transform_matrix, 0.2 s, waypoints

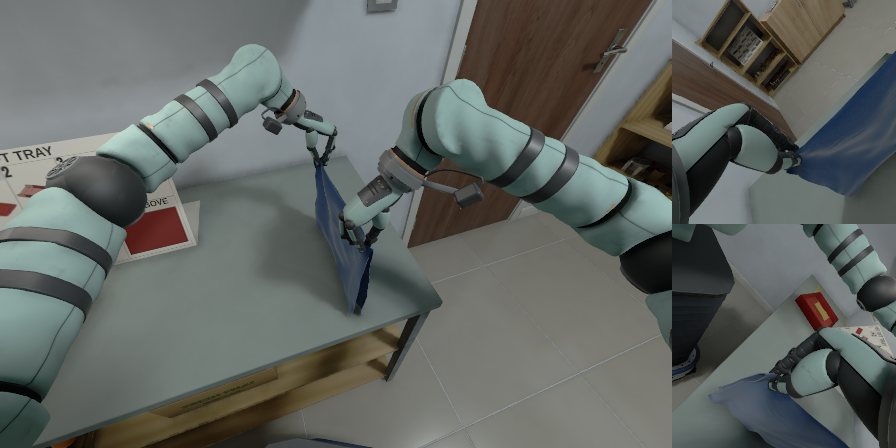R 429 14 999, 0 0 -100, -44 90 1, 0, tips 11 31 105, 17 40 105, 2 39 106. L 658 115 997, 0 0 -100, -43 90 0, 0, tips 13 -30 105, 18 -41 105, 3 -38 105. Base. Head 8 36. Camera 179 13 1314, 67 11 -73, 14 -99 -3
right matrix: -0.900 -0.435 -0.005 0.429 -0.435 0.900 0.003 0.014 0.003 0.005 -1.000 0.999; gripper: 0.000; thumb: 0.011 0.031 0.105; index: 0.017 0.040 0.105; middle: 0.002 0.039 0.106
left matrix: -0.902 -0.432 -0.004 0.658 -0.432 0.902 0.001 0.115 0.003 0.003 -1.000 0.997; gripper: 0.000; thumb: 0.013 -0.030 0.105; index: 0.018 -0.041 0.105; middle: 0.003 -0.038 0.105
base: 0.000 0.000 0.000
head: 0.138 0.629

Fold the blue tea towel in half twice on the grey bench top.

right matrix: -0.900 -0.436 -0.005 0.436 -0.436 0.900 0.001 0.000 0.004 0.003 -1.000 1.003; thumb: 0.015 0.052 0.096; index: 0.016 0.028 0.099; middle: 0.004 0.033 0.102
left matrix: -0.901 -0.433 0.000 0.665 -0.433 0.901 0.001 0.101 -0.001 0.001 -1.000 1.002; thumb: 0.015 -0.051 0.097; index: 0.016 -0.028 0.099; middle: 0.004 -0.033 0.102
